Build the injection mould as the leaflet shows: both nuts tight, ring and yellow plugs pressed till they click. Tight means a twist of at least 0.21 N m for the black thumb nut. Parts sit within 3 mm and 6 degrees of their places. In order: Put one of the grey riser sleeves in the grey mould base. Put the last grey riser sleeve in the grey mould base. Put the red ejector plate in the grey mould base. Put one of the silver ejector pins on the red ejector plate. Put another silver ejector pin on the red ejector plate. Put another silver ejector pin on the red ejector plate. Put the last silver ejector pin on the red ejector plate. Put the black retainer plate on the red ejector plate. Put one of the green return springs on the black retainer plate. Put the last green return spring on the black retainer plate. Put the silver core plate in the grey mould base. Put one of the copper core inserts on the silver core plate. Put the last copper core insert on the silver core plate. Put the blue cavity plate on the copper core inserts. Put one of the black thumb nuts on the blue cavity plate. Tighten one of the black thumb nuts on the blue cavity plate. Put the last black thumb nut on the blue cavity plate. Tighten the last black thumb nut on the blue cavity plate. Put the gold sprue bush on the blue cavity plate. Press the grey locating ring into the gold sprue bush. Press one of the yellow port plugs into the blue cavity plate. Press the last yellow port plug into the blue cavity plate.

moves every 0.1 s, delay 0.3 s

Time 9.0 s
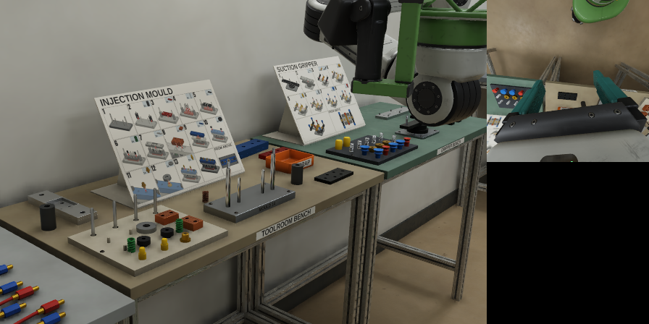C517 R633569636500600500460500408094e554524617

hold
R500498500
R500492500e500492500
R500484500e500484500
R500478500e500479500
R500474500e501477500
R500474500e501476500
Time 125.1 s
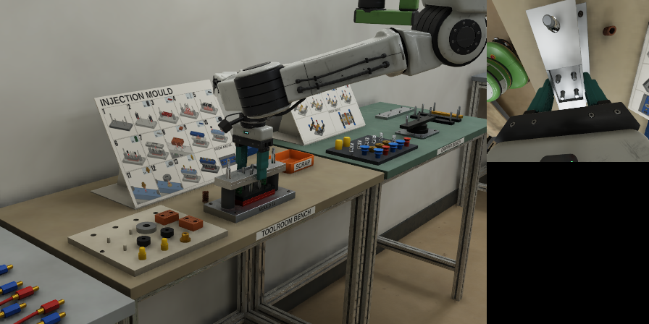C517 R512623618500600500425500566056e515553536

hold
hold
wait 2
R500495500
R500486500
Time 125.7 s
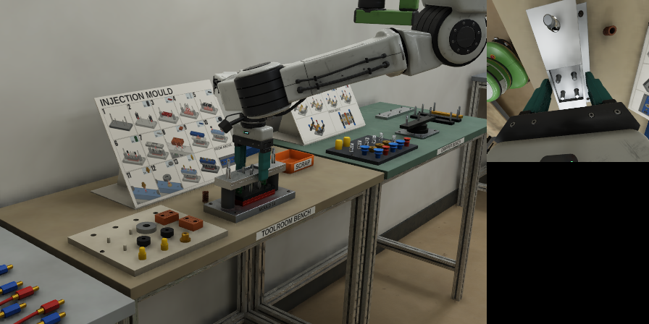C517 R512624618500600500425500566066e515553536

R499478498
R496474495e496483495
R490479487500499500493
R482490476
R474500466
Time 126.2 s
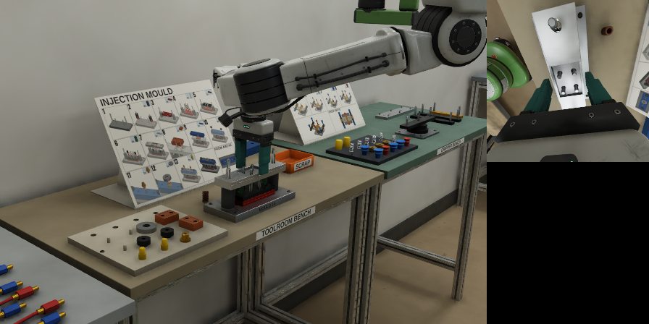C517 R512618618500600500425500566065e514550536

R469505459500499500500
R467506456500498500500e510498464
R466506455e510497468
R466506455500499500500e510498472
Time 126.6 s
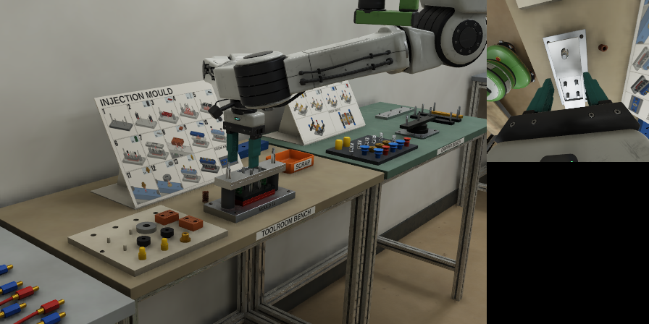C517 R505613608499600500424500565058e515547527

R466507455500499500500e511500474
R468507459500499500500e510501479
R473508464500499500500e508502484
R481516474500499500500e506506491
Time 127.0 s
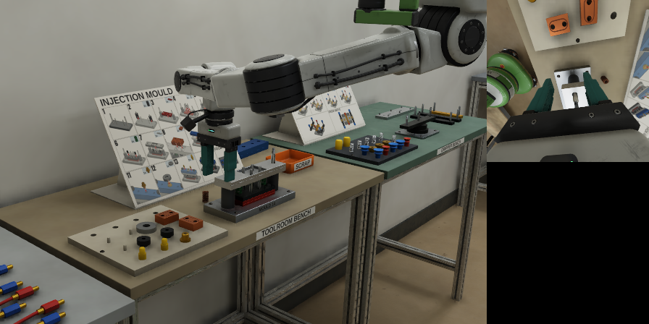C517 R490616589500600500423500564058e519546513

R489527485
R496531495
R499527499
R500518500
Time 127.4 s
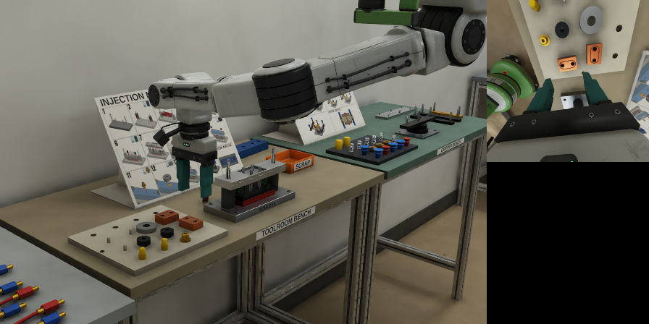C517 R478621574500600500422500563058e523548506

R500508500
hold
hold
R500506501
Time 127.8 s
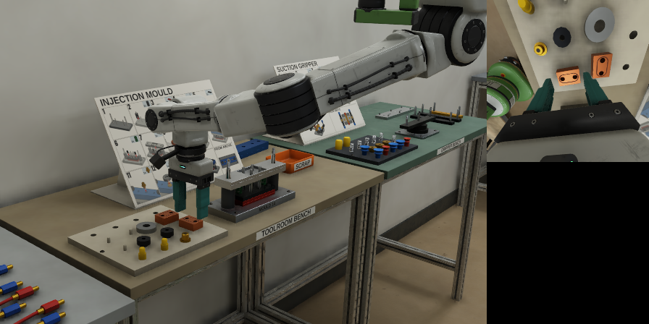C517 R477632572500600500422500563058e524554507

R499513502500500500477
R500512501
R500506500
hold
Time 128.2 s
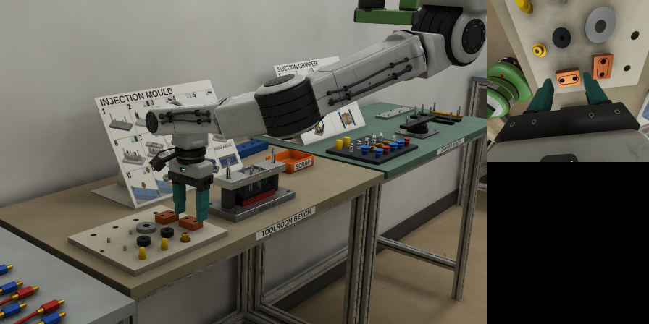C517 R477634572500600500422500563058e524555507

hold
hold
hold
hold
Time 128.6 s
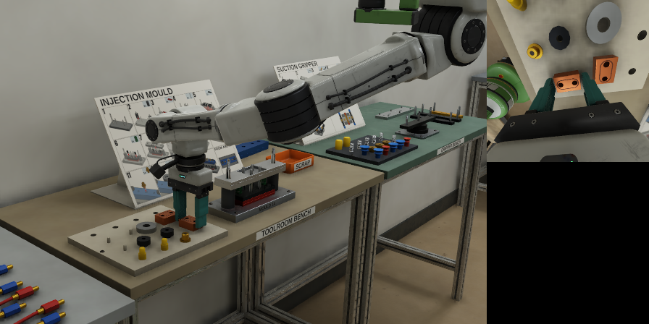C517 R477637573500600500422500563048e524557509

hold
R500486500
R501472500e497483493
R502460500e496476491
R506457502e497477492
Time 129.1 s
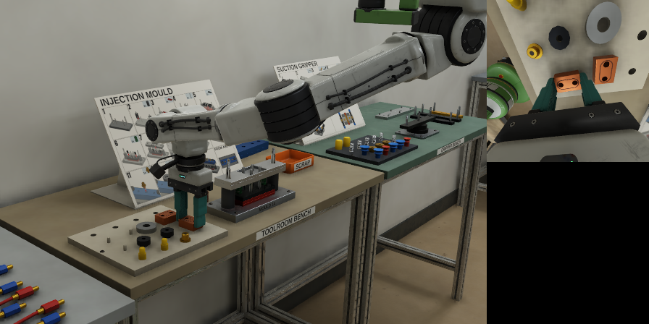C517 R477637573500600500422500563046e524557509

R518465506500500500500e500483491
R532478511e502490491
R543486518500501500500e502497495
R549487525e498497503
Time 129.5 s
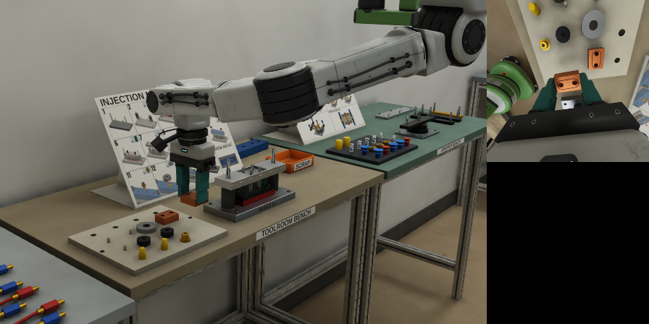C517 R479620573500600500422500563046e523548505

R548487533500501499500e493497512
R543487539500502499500e488499523
R536487545e484498534
R529487550500501500500
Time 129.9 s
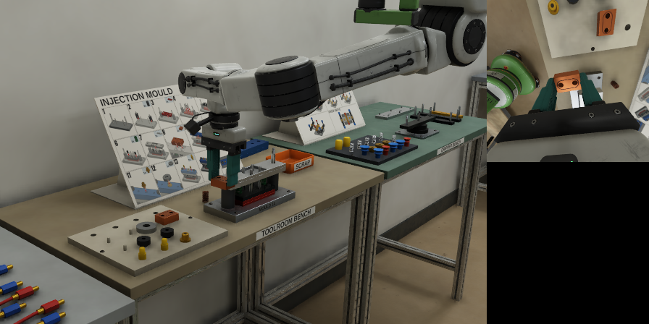C517 R497614582499600500423499563046e523545503

R521487554500501500500
R515490554500502500500
R508494546
R504500535e494498534
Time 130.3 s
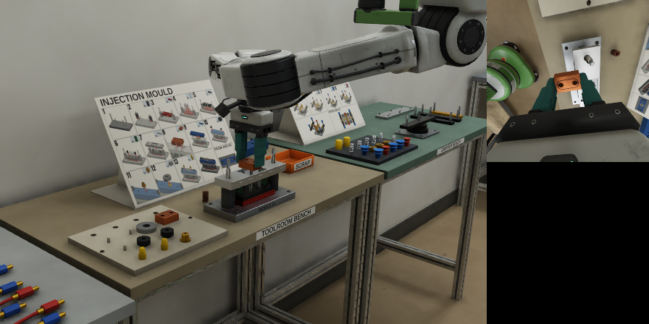C517 R512609602500600500424500565046e517545517

R501509521
R500516510
R500512503
hold
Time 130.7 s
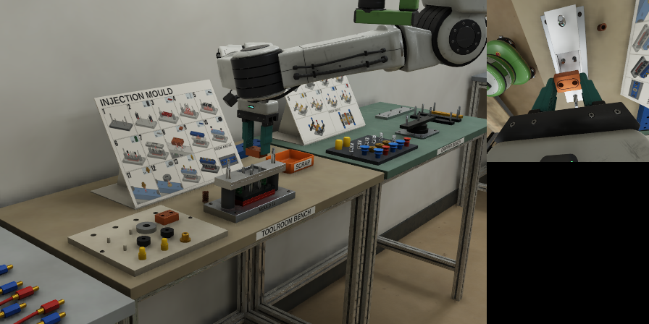C517 R515608620500600500425500566046e513544536

hold
hold
R500504499
R500508499
R500509500
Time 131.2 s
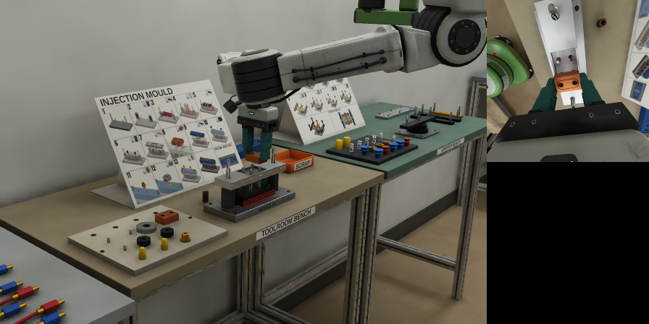C517 R515612621500600500425500566046e513547539

R500507500
R500507500
R500506500
R501506500
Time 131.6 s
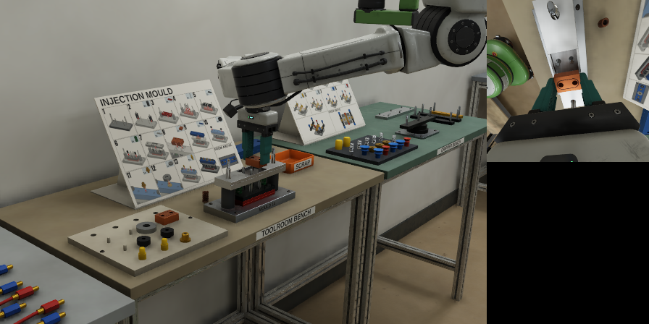C517 R515615621500600500425500566046e513549539

R501505500
R501503501
hold
hold
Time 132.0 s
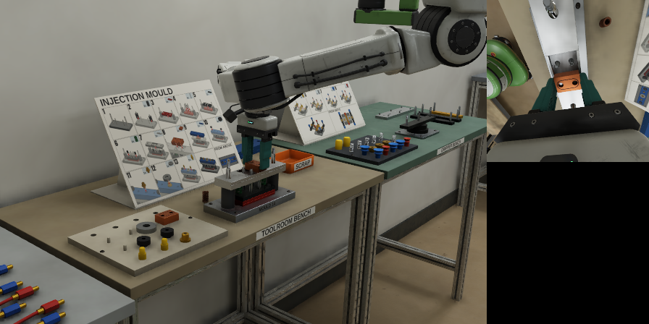C517 R515618621500600500425500566046e514550539

R500500500500500500510
R500500500500500500509
hold
hold
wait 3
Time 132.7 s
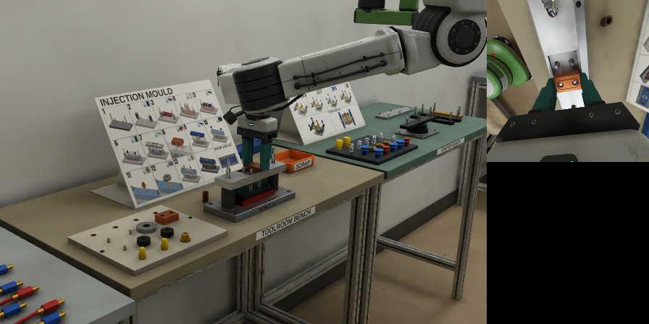C517 R515619621500600500425500566046e514551539

hold
R500498500
R500489500
R498479500500499500500
R490478499500494500500
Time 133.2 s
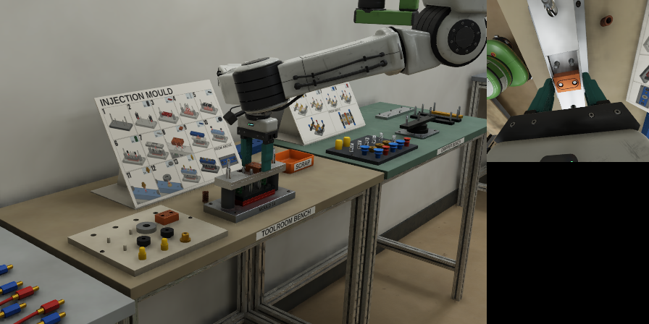C517 R515619621500600500425500566055e514551539

R480484498501488500500e498490496
R464495495500479500500e499494496
R451504491500471500500e500500498
R445509485500465500500
